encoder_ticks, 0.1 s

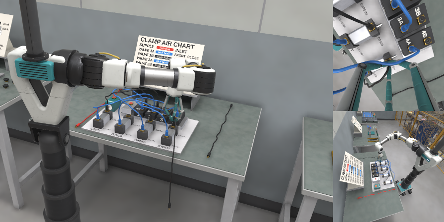R joints 74 80 -87 98 -95 77 -96, 435 -443 943, 0 -1 -100, 41 -91 1, 2, tips 0 -5 199, 6 0 198, -9 7 200. Torso joints 453. Base. Camera -1025 -635 1803, 86 14 -48, 18 -98 5
2891,2961,1055,3160,965,2927,955,2,0,-5,199,6,0,198,-9,7,200,453,0,0,2048

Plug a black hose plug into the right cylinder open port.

2893,2963,1059,3164,966,2933,957,0,0,2,197,-2,-1,196,3,-1,195,453,0,0,2048
